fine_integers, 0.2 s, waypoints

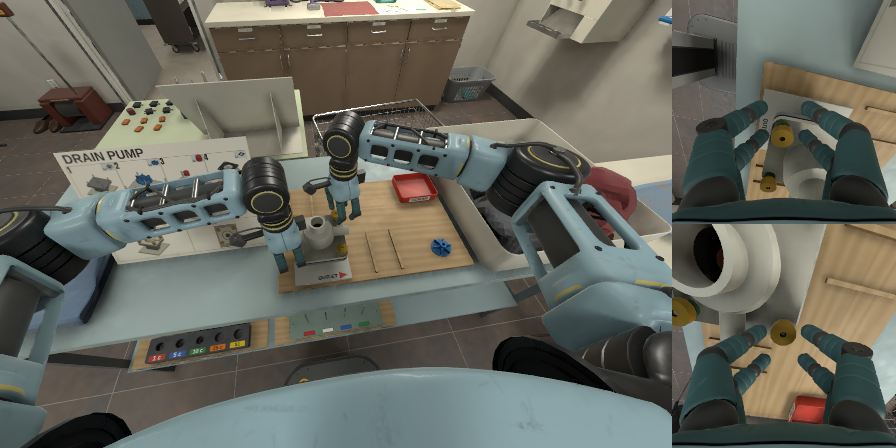R 490 -82 119, 0 0 -100, 98 21 0, 35, tips 19 -26 131, 19 25 131, -19 24 131, -19 -24 131. L 380 58 118, -1 0 -100, 98 21 -1, 34, tips 19 25 131, 19 -25 131, -19 -25 131, -19 25 131. Base. Head -9 54. Camera 126 -11 582, 57 -9 -82, -15 -99 0
49040,-8244,11891,19666,24464,31,3481,1869,-2552,13071,1857,2549,13099,-1857,2381,13082,-1857,-2371,13095,38018,5762,11820,-19709,-24425,82,3357,1857,2514,13080,1857,-2463,13101,-1857,-2543,13105,-1857,2519,13112,0,0,0,-1515,9506

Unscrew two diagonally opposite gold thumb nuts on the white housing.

48472,-8454,11882,23399,20926,7,3453,1869,-2620,13068,1857,2512,13092,-1857,2434,13079,-1857,-2443,13120,38648,5813,11770,-23492,-20911,26,3407,1857,2532,13083,1857,-2470,13081,-1857,-2513,13111,-1857,2526,13099,-7,-1,0,-1518,9503
